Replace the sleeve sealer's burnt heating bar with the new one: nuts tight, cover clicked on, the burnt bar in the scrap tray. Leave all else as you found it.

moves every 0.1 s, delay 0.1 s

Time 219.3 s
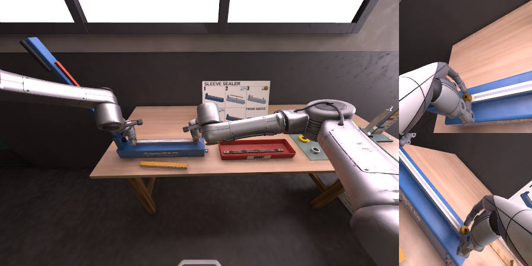C540 R496613375502600500453501588012t517531622i519570623m507549568r489547560e594552331 L419614371502600499547498412011t517468622i520430624m507451569r489454561e379512298 E500540

R501499500500455501500r500497507e503469498 L502499498499455501500i499500500m500500506r500501506
R500498500499458502500i499500500m500500506r500497507 L501500498499458501500m500501506r500501506
R500497501499460501500m500500506r500499506 L501500498499460501500m500501505
R499497500500461501500m500499506e487519506 L502500499499461501500e526512522
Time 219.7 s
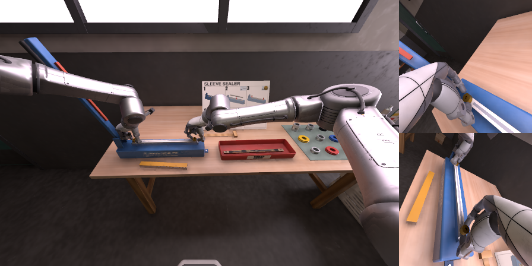C540 R496613376502600501405501531013t516530622i518571623m507548574r489543568e595540330 L419613371502600501595499468013t516470622i518429623m507453578r489456570e393515312 E500540

R499498498499457501500 L501500499499457500500i499500500
R500499498499451500500m500500502r500500501 L502499499499451500500
R498498497499447500500r500500501 L502499499499448500500
R498499497498447500500 L501500499499448500500
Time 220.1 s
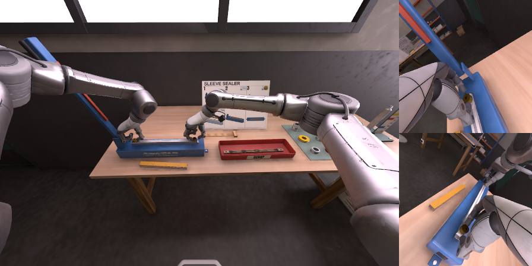C540 R495612376500600502406501466013t516530622i518572624m507547579r489543571e583552333 L419613371501600501594499535013t516470622i518429623m507453580r489457571e400522319 E500540

R498499496498452499500e440508509 L501500499499453499500
R499498496499461499500e445500507 L501500499500462499500
R500498497499471499500m500500501 L501499498500472500500
R501498497500481499500 L502499498500481500500
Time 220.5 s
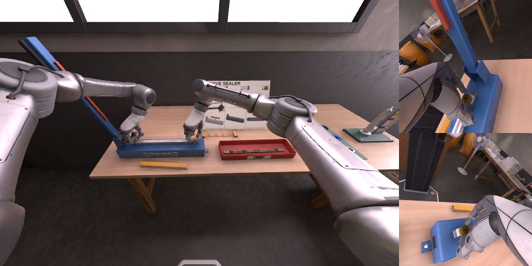C540 R495612375499600501446500416013t516530622i518572624m507547580r489544571e564553335 L420613370500600501554499584013t516470622i518429623m507453580r489457571e402530322 E500540

R501498497500489499500 L503498499500489500500
R501499498 L502499499
hold
hold
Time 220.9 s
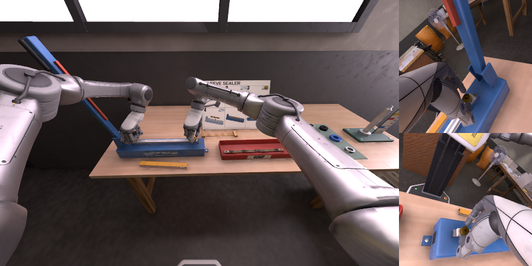C540 R494612375499600500458500409013t516530622i518572624m507547580r489544571e560553336 L420613371500600501542499591013t516470622i518429623m507453580r489457571e402531322 E500540

hold
Rt500503500i500497500 Lt500497500i500503500
R501499498500501500500t501505500i501495500 L501499499500501500500t501496500i501505500
R501499498500502500500 L501499499500502500500t501496500
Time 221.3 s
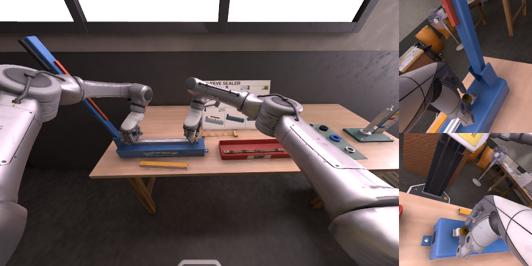C540 R494612375500600500457500410010t517532622i518569624m507547580r489544571e560553336 L420613371500600500543499590010t517468622i518431624m507453580r489457571e402531322 E500540

R502499499500502500500t501505500i501495500 L501498498500502500500t501496500i501505500
R502499499500502500500t501505500i500499500 L501498498500502500500t500501500i500505500
R501499498500502500500t500501500 L501499498500503500500i500505500
R501499498500503500500t500505498i501493497m500500499r500500499 L501499499500504500500t500496499i500503499
